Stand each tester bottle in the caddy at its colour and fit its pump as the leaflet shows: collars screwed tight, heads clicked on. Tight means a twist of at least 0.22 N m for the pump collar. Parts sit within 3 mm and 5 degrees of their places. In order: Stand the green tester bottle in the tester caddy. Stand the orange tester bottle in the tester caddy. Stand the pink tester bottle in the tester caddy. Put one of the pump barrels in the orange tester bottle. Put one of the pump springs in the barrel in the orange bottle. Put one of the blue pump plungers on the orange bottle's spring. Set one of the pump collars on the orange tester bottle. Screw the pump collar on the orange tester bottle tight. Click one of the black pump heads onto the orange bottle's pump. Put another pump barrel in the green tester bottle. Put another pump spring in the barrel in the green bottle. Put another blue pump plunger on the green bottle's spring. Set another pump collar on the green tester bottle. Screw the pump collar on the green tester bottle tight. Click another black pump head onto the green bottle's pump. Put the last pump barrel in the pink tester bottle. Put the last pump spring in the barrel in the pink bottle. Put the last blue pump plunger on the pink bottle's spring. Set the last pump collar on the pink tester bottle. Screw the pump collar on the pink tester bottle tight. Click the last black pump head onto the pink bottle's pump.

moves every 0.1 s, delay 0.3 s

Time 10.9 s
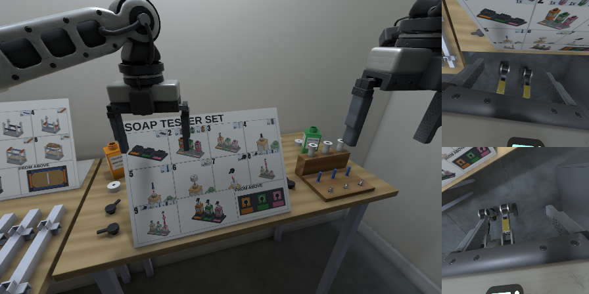C528 R563535319500600500600500509110e603487260 L467549337500600500600500509110e416513289 E495528

hold
R500498500 L500498500
R500493500e500493500 L500493500e500493500
R500486500e500485500 L500485500e500485500
R500479500e500480500 L500479500e500480500
R500475500e499478500 L500475500e501478500
R500476500e499478500 L500476500e501477500
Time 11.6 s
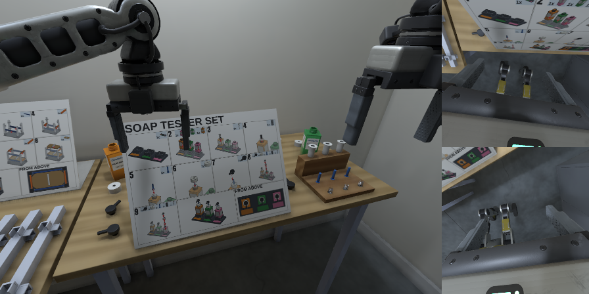C528 R563534319500600500600500509110e603487260 L467548337500600500600500509110e416513289 E495528

R500477500e499479500 L500478500e501478500
R500480500e500480500 L500481500e500480500
R500480500e500480500 L500480500e500480500
R500481500e500480500 L500480500e500480500
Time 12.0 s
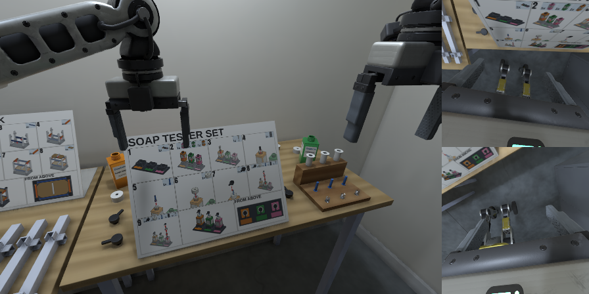C528 R563533319500600500600500509110e603488260 L467547337500600500600500509110e417514289 E495528

R500481500e500480500 L500481500e500481500
R500482500e500481500 L500481500e500481500
R500481500e500481500 L500481500e500481500
R500481500e501481500 L500481500e500481500
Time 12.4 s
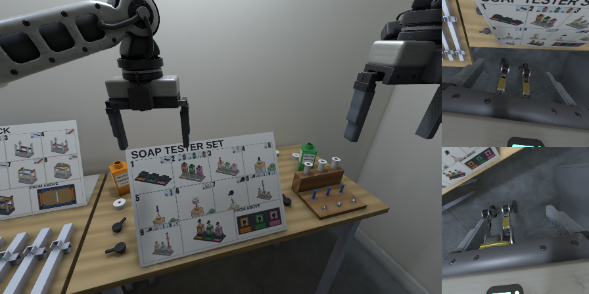C528 R563533319500600500600500509110e603486260 L467547337500600500600500509110e417513289 E495528

R500484500e501481500 L500484500e499482500
R500490500e502484501 L500489500e498486500
L500496500
R500499500
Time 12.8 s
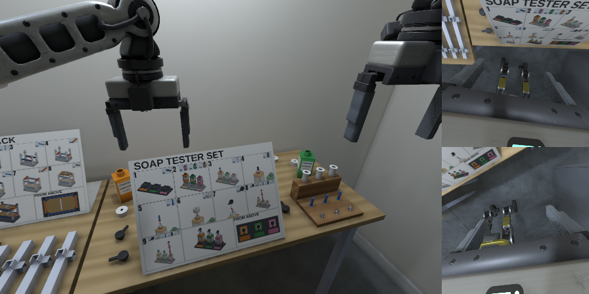C528 R563534319500600500600500509110e603486260 L467547337500600500600500509110e417513289 E495528

hold
hold
hold
hold
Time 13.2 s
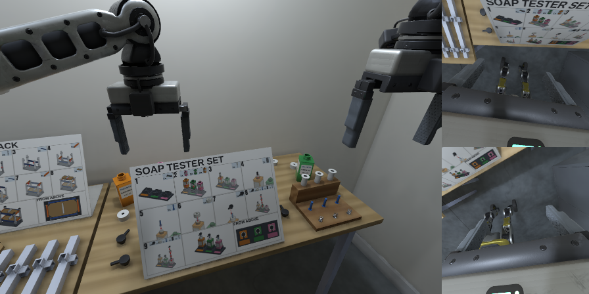C528 R563535319500600500600500509110e604487260 L467549337500600500600500509110e416514290 E495528

R501500500
R504499499500501500500
R507498498501503500500
R510498497501504500500
R513498496501504501500e506501489
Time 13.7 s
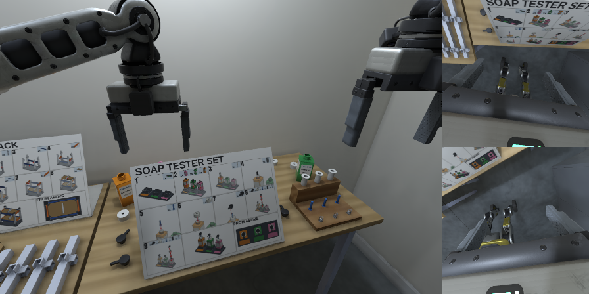C528 R564535319500600500600500508110e604487259 L467549337500600500600500509110e416514290 E495528

R516497495501505501500e506501486
R518497494501507501500e508503485
R520498493501508502500e511505484
R522499491502508502500e512507482
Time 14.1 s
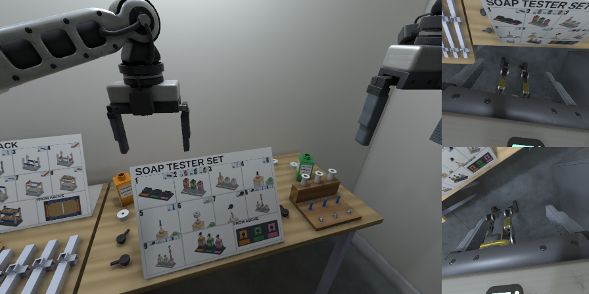C528 R569534317499600502600501501110e607488255 L467549337500600500600500509110e416514290 E495528

R523500489502509502500e513509480
R523501488501509503500e513511480
R522503488501509504500e513513481
R521505488500509505500e514516481
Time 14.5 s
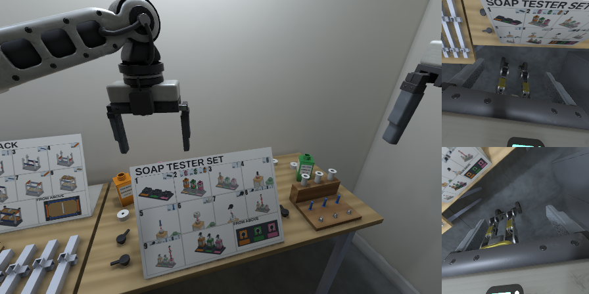C528 R579533313496600505599505488110e612491247 L467549337500600500600500509110e416514290 E495528

R519508487500508506500e514519482
R517511487500507507500e513521482
R513513488500507507500
R509514489499506507500
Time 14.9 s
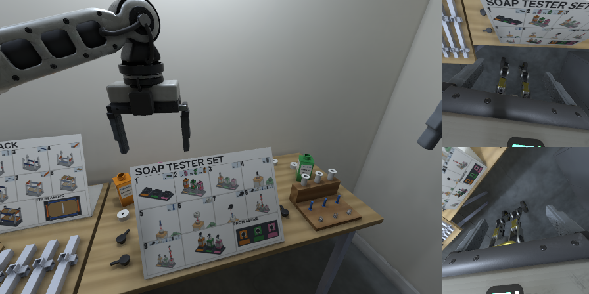C528 R587535309490599507597511477110e617496240 L467549337500600500600500509110e416514290 E495528

R505516490498505507500
R501517492498503508500
R497518494498501508500e509528498
R492517496498500507500e509531503
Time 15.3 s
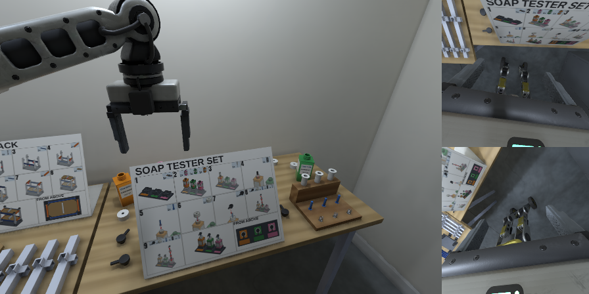C528 R592542303478597508591523466110e624510233 L467548337500600500600500509110e416514290 E495528

R487516498498498507500e507529507
R483515500498497506500e505526510
R481514501498496505500e504526514
R478512502499494504500e502522519
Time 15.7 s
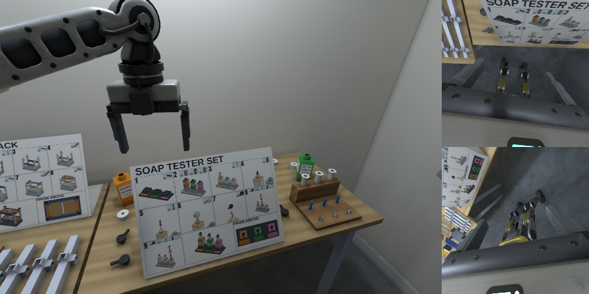C528 R589550301466594505588533466110e628523234 L467549337500600500600500509110e416514290 E495528

R476509502499493502500e500518521
R475507502499492501500e498514523
R475505502499492500500e497512524
R475503502500492498500e496506525 Le499499499
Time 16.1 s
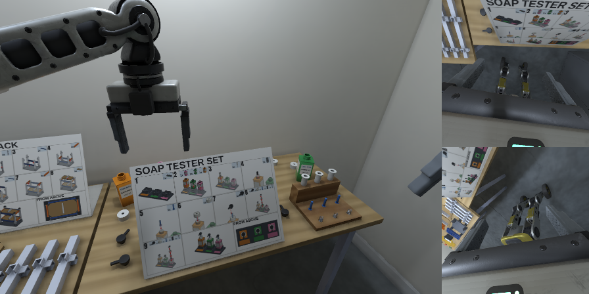C528 R580555302461592500588538472110e628532241 L467549337500600500600500509110e416514290 E495528

R476501502501491496500e495501525 Le500501500
R475500501501491495500e492499526
R478499500501492494500e493495524 Le500501500
R482499500501492494500e493492519
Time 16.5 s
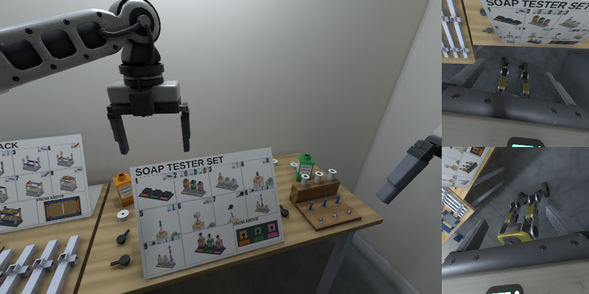C528 R569557303464593495592535484110e627536252 L467549337500600500600500509110e416514290 E495528

R485497500502493493500e492489519
R486497499502494493500e492488517
R488497499503495493500e492488515
R491497499503495492500e493488513
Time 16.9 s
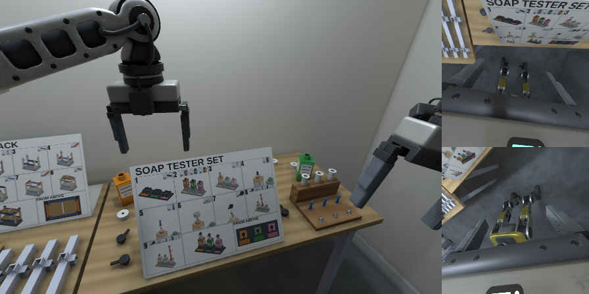C528 R561556303472596493596527495110e624534260 L467549337500600500600500509110e416514290 E495528

R493498499502496492500e493486511
R494498499502497493500e493486509
R496497499503497493500e494488507
R497497499503498494500e494489506
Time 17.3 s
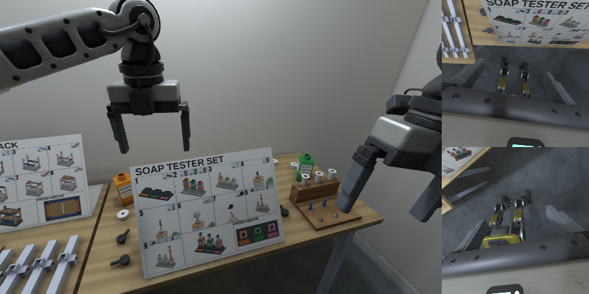C528 R556555302485599495599515503110e621528267 L467549337500600500600500509110e416514290 E495528

R498498500502498495500
R499498500501499496500e496491503
R499499500501499497500
R499499499501499498500
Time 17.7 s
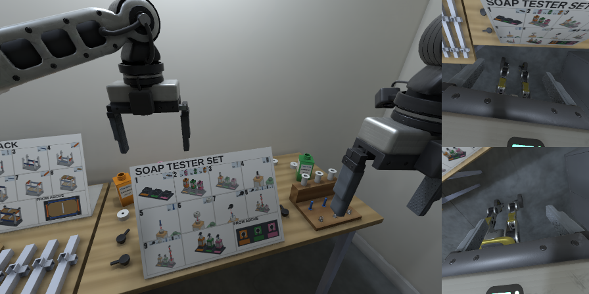C528 R555554302496600499600504508110e617522271 L467549337500600500600500509110e416514290 E495528

R500499500501500498500
hold
R500500500
hold
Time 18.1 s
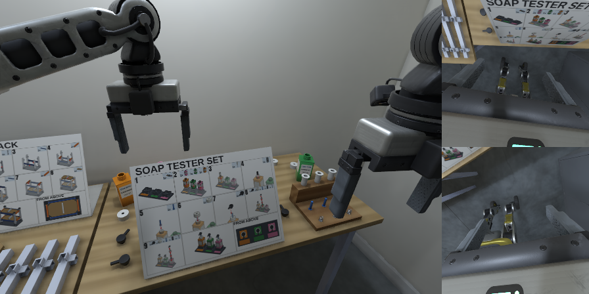C528 R554553302500600500600500508110e616520272 L467549337500600500600500509110e416514290 E495528

hold
B501500497
B502500489
B505500476
R501500500 L501500500 B508500463
L502500501 B510500453
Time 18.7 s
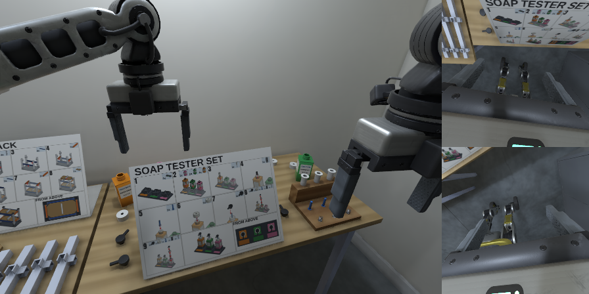C528 R554553302500600500600500508110e616520272 L467549337500600500600500509110e416514289 E495528

R501500500 B512499444
B513499436
L501500500 B515499430
B515499426
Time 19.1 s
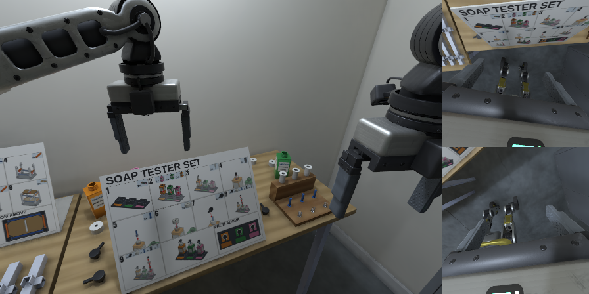C528 R554553302500600500600500508110e617520272 L467548338500600500600500509110e417514290 E495528

B516499425
B515499426
B515499429
B514499433
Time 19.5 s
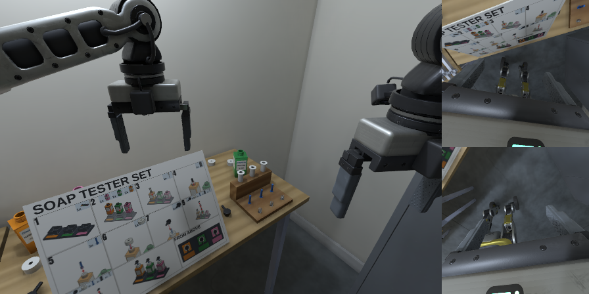C528 R554553302500600500600500508110e616520271 L467549338500600500600500509110e417514290 E495528

B512499440
B510499450
B508500460
B506500471
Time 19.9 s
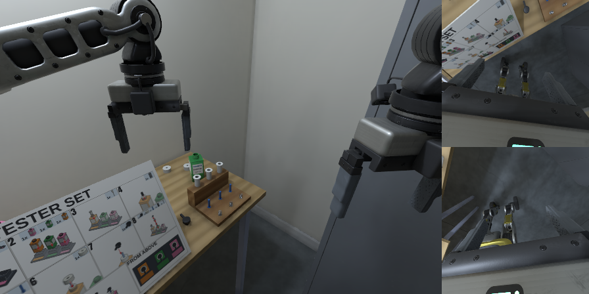C528 R554553301500600500600500508110e616520271 L467549337500600500600500509110e417514290 E495528

R499500500 B504500484
R499500500 L498500499 B503500495
B509500500
L499500500 B520500501
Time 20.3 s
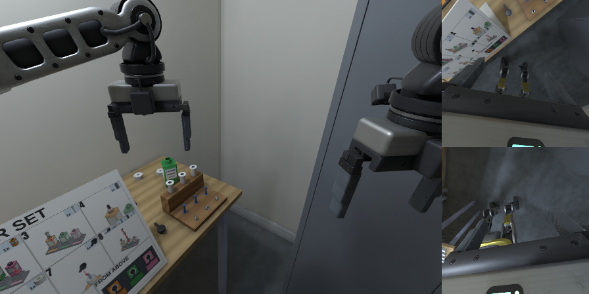C528 R554553302500600500600500508110e616520272 L467549337500600500600500509110e417514290 E495528

B532500500
B543500500
B552500500
B558500500
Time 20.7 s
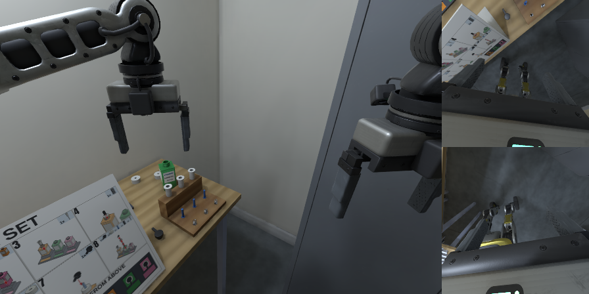C528 R554553302500600501600500508110e616520272 L467548337500600500600500509110e416514290 E495528

B561500500
B563500500
B563500500
B561500500
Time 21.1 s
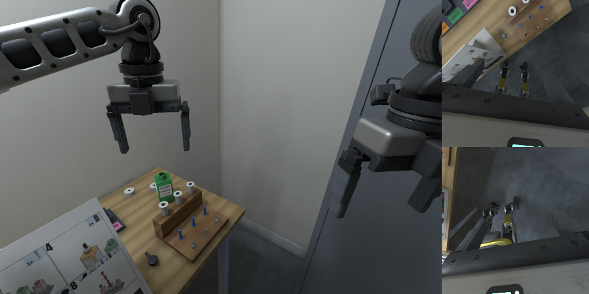C528 R554553302500600500600500508110e616520272 L467548337500600500600500509110e416514290 E495528

B555500500
B548500500
B539500500
B529500500
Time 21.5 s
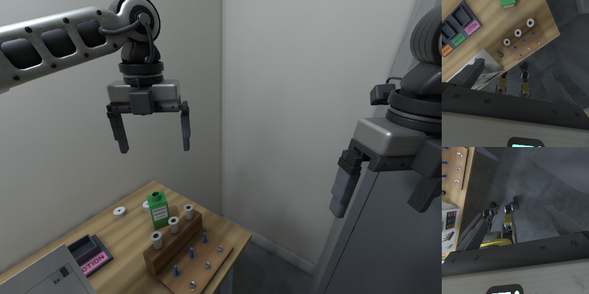C528 R554553301500600500600500508110e616520271 L467549337500600500600500509110e416514289 E495528

B518500500
hold
hold
B500500500
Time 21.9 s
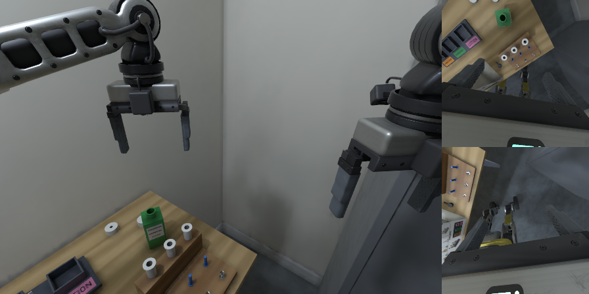C528 R554553301500600500600500508110e616520271 L467549337500600500600500509110e416514289 E495528

E509503
E532512
E564524
E597535
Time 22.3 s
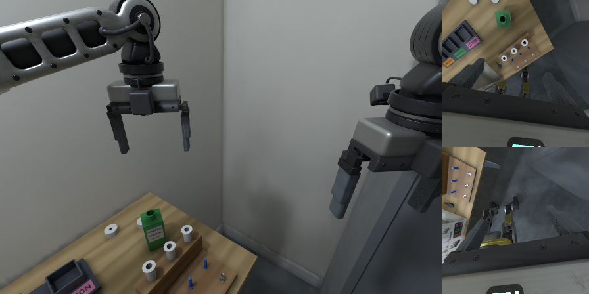C528 R555553301500600500600500508110e617520271 L468548338500600500600500508110e417514290 E496528

E622544
E634549
E632549
E617543
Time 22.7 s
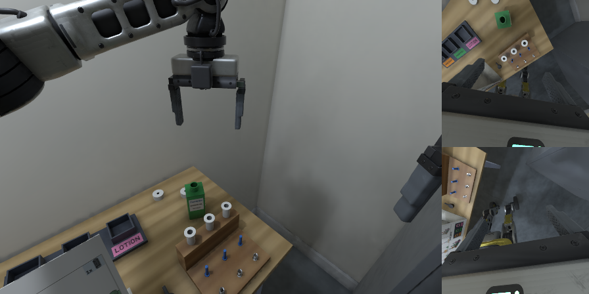C535 R578550278500600500596500472110e625517228 L509545343500600500596500472110e445511316 E516536

E589532
E553519
hold
hold
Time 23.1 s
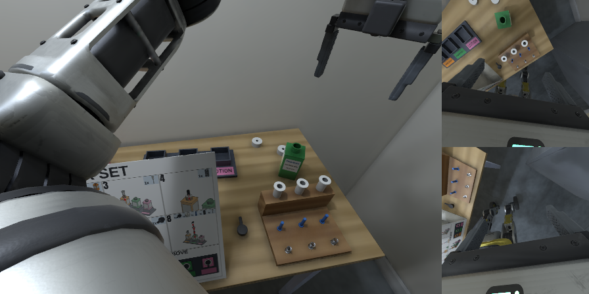C546 R592546237500600500572500431110e611513171 L561541327500600500572500431110e492507333 E544546

hold
hold
hold
hold
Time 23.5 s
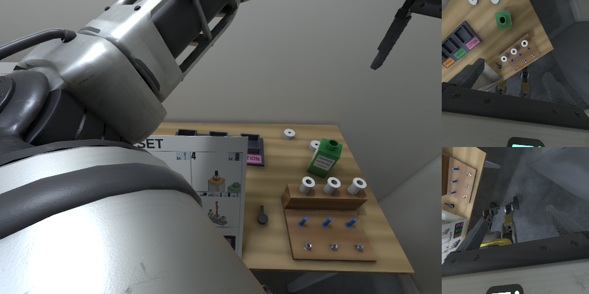C548 R592545226500600500562500422110e602512158 L573541319500600500563500422110e506506334 E552549

R491496504 L501510505500498500474e497500502
R482491508 L501522511500495500500e495502504
R472486511 L501534517500493500500e494510507
R466483513 L501542520500491500500
R469484512 L502547522500490500500
R474487510 L503548523500490500500
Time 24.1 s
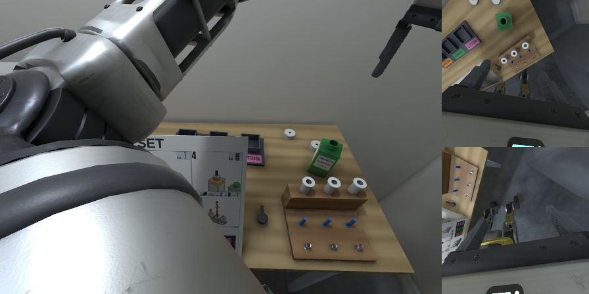C548 R587542228500600500562500422110e603508162 L574547322500600500567500425084e504508336 E552549

R481491507 L503548523500490500500
R488494505 L503548522500490499500
R495497503 L503548520500490499500
L502546518501491500500
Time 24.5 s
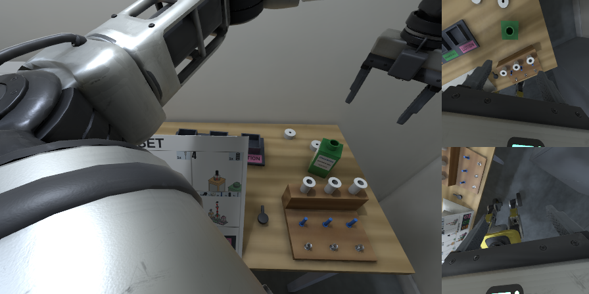C548 R574536233501600500562499422110e603501171 L575568332500600500577500436084e503518339 E552549

L502540514501492500500
R500500499 L501533510500494500500
L500523506500496500500
L500515503
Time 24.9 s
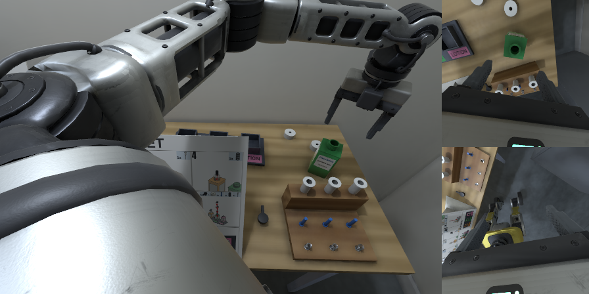C548 R572535234501600500562500422110e603500172 L576589340500600500585500448084e504528339 E552549

L501507501
hold
hold
hold
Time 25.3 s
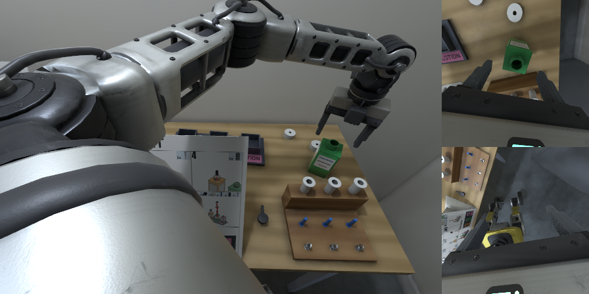C548 R572535234500600500562500422110e603500172 L576598343500600500588500452084e505532338 E552549

L500501500
L500503500
L501504500500501499500
L501504500
L501505500
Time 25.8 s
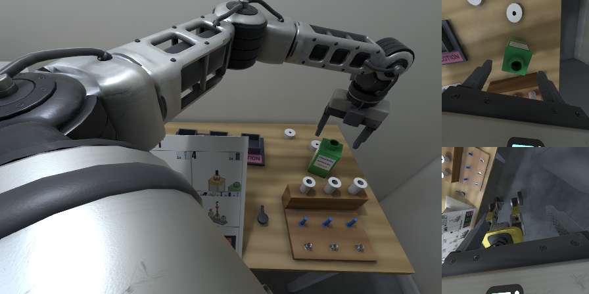C548 R572535234500600500562500422110e603500172 L576598343500600500588500452084e505532338 E552549

L501505500
L501504500
L500504500
L500505500
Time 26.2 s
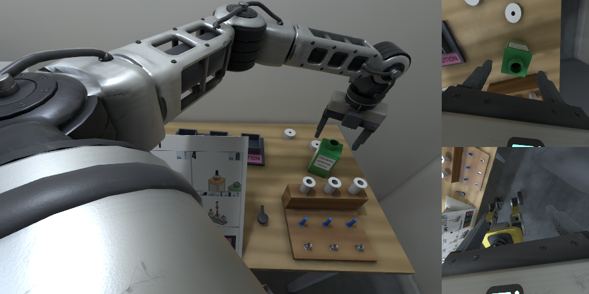C548 R572535234500600500562500422110e603500172 L577600343501600500587500452084e505533338 E552549

L500505500
L500505500
L500505500
L500505500
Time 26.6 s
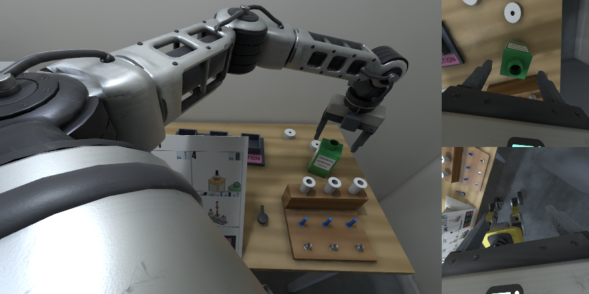C548 R572535234500600500562500422110e603500172 L577602343501600500587500452084e506534338 E552549

L501505500
L501506501
L500506501
L500505500
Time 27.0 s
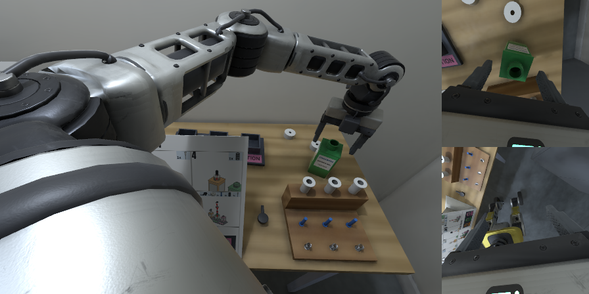C548 R572535234500600500562500422110e603500172 L577604343501600500587500452084e506535338 E552549

L500505500
L500505500
L500505500
L500505500
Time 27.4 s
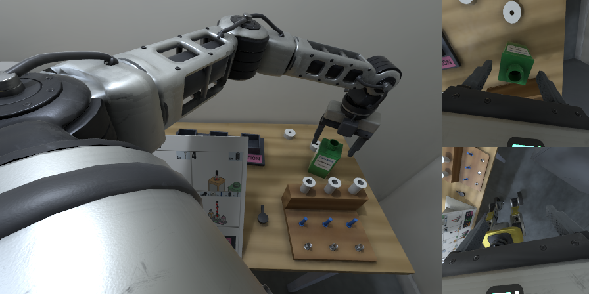C548 R572535234500600500562500422110e603500172 L577607343501600500587500451084e506536337 E552549

L500506500
L500506500
L500505499
L500504499
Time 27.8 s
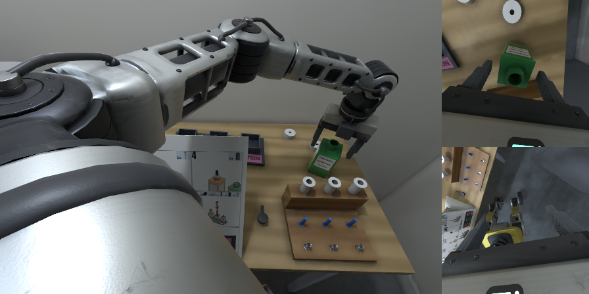C548 R572535234500600500562500422110e603500172 L577609343501600500587500452084e507538337 E552549

L500503500
hold
hold
L500500500500500500460
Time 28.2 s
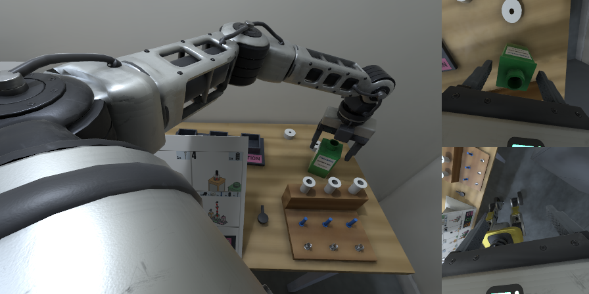C548 R572535234500600500562500422110e603500172 L577611343501600500587500452084e507539337 E552549

L500500500500500500460
L500500500500500500460
L500500500500500500490
L500500500500500500490
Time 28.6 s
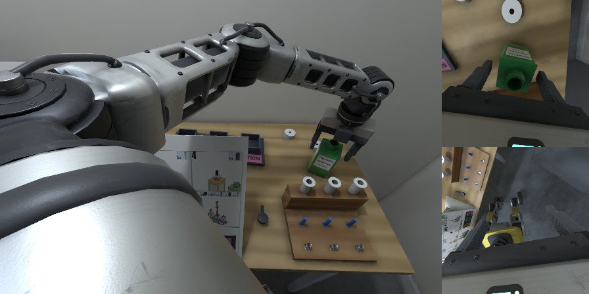C548 R572535234500600500562500422110e603500172 L577612343501600500587500452058e507539337 E552549

L500500500500500500490
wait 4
L497490501
L491480502500499500500
L478475506500496500500
L465476511499494500500
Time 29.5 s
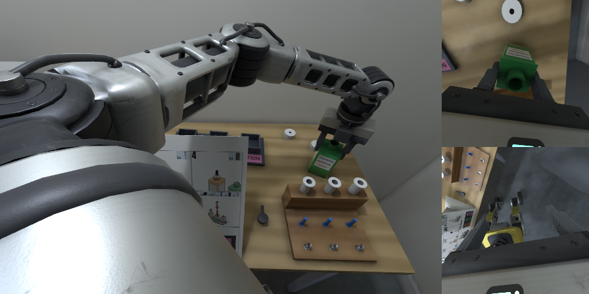C548 R572535234500600500562500422110e603500172 L577611343500600500587500451056e507539337 E552549

L457479515499494501500
L453482515499493501500
L451485514500493501500
L450487514500493500500
